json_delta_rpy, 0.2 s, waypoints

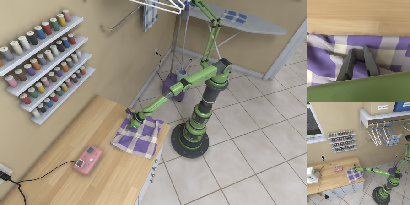R 690 62 766, 50 -23 -83, -43 -90 0, 26. Camera 816 718 1866, -26 -56 -78, -94 35 6

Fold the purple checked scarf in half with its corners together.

{"arm": {"position": {"x": 0.0, "y": -0.1, "z": -2.0}, "grip": 0.15}}
